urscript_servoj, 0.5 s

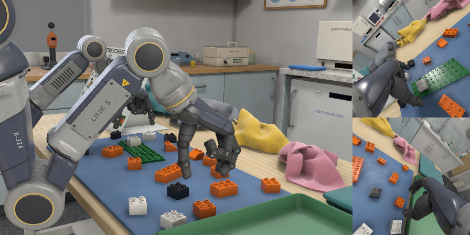R joints -14 20 35 124 -3 -104 -16, 431 -279 98, 0 0 -100, 99 -14 0, 52, tips 15 13 124, 24 80 125, 6 80 125, -10 40 66, -21 40 60. L joints 7 23 -12 109 3 -95 4, 501 172 79, 0 0 -100, -100 5 0, 65, tips 15 8 124, 15 -101 125, 6 -44 74, -10 -40 66, -21 -39 60. Torso joints 534. Base. Camera 44 -829 338, 50 84 -22, 86 -51 2
servoj([-0.2526, 0.3483, 0.6056, 2.1579, -0.0444, -1.8084, -0.2780]) # right
rq_move(117) # right
set_thumb([0.015, 0.013, 0.124]) # right
set_index([0.024, 0.080, 0.125]) # right
set_middle([0.006, 0.080, 0.125]) # right
set_ring([-0.010, 0.040, 0.066]) # right
set_little([-0.021, 0.040, 0.060]) # right
servoj([0.1229, 0.4096, -0.2139, 1.9091, 0.0525, -1.6624, 0.0770]) # left
rq_move(81) # left
set_thumb([0.015, 0.008, 0.124]) # left
set_index([0.015, -0.101, 0.125]) # left
set_middle([0.006, -0.044, 0.074]) # left
set_ring([-0.010, -0.040, 0.066]) # left
set_little([-0.021, -0.039, 0.060]) # left
set_torso([0.534])
set_base([0.000, 0.000, 0.0000])

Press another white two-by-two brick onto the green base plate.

rq_move(116) # right
set_middle([0.006, 0.079, 0.125]) # right
set_little([-0.021, 0.039, 0.060]) # right
servoj([0.0829, 0.4563, -0.2072, 1.7966, -0.1131, -1.6225, 0.2989]) # left
rq_move(137) # left
set_thumb([0.015, -0.007, 0.124]) # left
set_index([0.015, -0.085, 0.125]) # left
set_ring([-0.010, -0.040, 0.067]) # left
set_little([-0.021, -0.039, 0.059]) # left
set_base([0.000, 0.000, 0.0002])
